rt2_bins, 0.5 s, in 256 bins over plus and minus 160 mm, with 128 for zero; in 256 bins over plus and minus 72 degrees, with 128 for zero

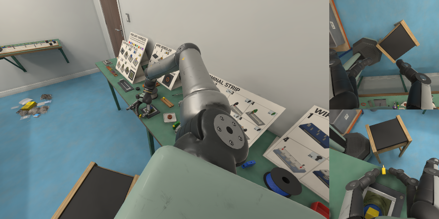R 486 -494 17, 1 64 -77, 100 -2 0, 20, tips 0 -20 145, 23 98 133, 0 18 146, -23 100 131. L 454 149 214, 0 0 -100, 82 -57 0, 57, tips 0 38 145, 23 -102 130, 0 -36 146, -23 -99 133. Base. Head -63 43. Camera 92 -75 590, 33 -65 -69, -89 -46 0

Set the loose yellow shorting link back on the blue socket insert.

0 128 127 127 128 128 128 255 128 134 128 128 128 128 128 122 128 128 128 128 128 128 128 128 128 128 139 128 128 128 128 128 128 128 128 128 128 128 128 128 128 128 128 128
